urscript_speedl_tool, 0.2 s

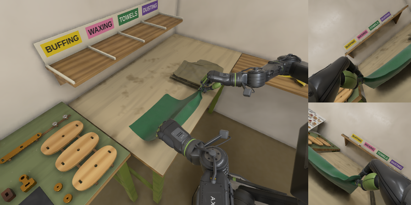R 226 490 543, -53 84 13, -76 -54 36, 0, tips 15 39 126, 17 51 125, 6 45 63, -10 43 56, -22 42 51. L 37 490 304, -34 84 41, 56 54 -63, 0, tips 14 -37 125, 17 -49 125, 6 -45 63, -10 -43 56, -22 -42 51. Base. Camera 664, 0 73 68, 100 0 0

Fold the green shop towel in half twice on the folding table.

speedl(in_tool([0.064, 0.110, -0.107, 0.29, 0.04, 0.14]), a=5) # right
rq_move(255) # right
set_thumb([0.000, 0.000, 0.000]) # right
set_index([0.000, 0.000, 0.000]) # right
set_middle([0.000, 0.000, 0.000]) # right
set_ring([0.000, 0.000, 0.000]) # right
set_little([0.000, 0.000, 0.000]) # right
speedl(in_tool([-0.063, -0.125, -0.103, -0.29, 0.07, -0.01]), a=5) # left
rq_move(255) # left
set_thumb([0.000, 0.000, 0.000]) # left
set_index([0.000, 0.000, 0.000]) # left
set_middle([0.000, 0.000, 0.000]) # left
set_ring([0.000, 0.000, 0.000]) # left
set_little([0.000, 0.000, 0.000]) # left
set_base([0.000, 0.000, 0.00])
